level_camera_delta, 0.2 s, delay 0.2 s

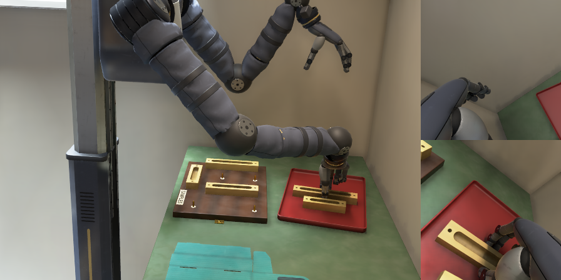R 346 662 1384, 0 100 -1, 25 1 97, 29, tips 15 25 124, 24 69 126, 6 69 125, -10 40 63, -21 39 57. L 361 352 1607, 0 100 0, -100 0 8, 96, tips 15 12 123, 21 -106 124, 4 -106 125, -13 -107 122, -28 -104 102. Camera 683, 1 35 94, 100 -4 0

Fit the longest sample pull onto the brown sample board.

R491452497500500500485t502520494i499489497m500488496r500500495l501501497
